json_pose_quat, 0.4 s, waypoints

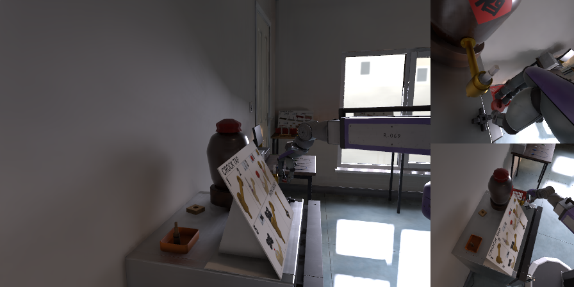R 443 -486 978, 0 0 -100, 54 -84 0, 19, tips 15 30 122, 24 64 123, 6 64 123, -8 28 68, -16 31 59. Base. Camera 594 729 1324, 10 -98 -16, -99 -10 -2
{"arm": {"position": [0.443, -0.486, 0.978], "rotation": [0.000, 0.959, 0.284, -0.002], "gripper": 0.019, "thumb": [0.015, 0.030, 0.122], "index": [0.024, 0.064, 0.123], "middle": [0.006, 0.064, 0.123], "ring": [-0.008, 0.028, 0.068], "little": [-0.016, 0.031, 0.059]}, "base": [0.000, 0.000, 0.000]}

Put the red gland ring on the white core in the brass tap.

{"arm": {"position": [0.473, -0.473, 1.060], "rotation": [0.000, 0.955, 0.295, -0.002], "gripper": 0.004, "thumb": [0.016, 0.042, 0.118], "index": [0.023, 0.059, 0.122], "middle": [0.006, 0.057, 0.120], "ring": [-0.008, 0.029, 0.063], "little": [-0.016, 0.031, 0.057]}}
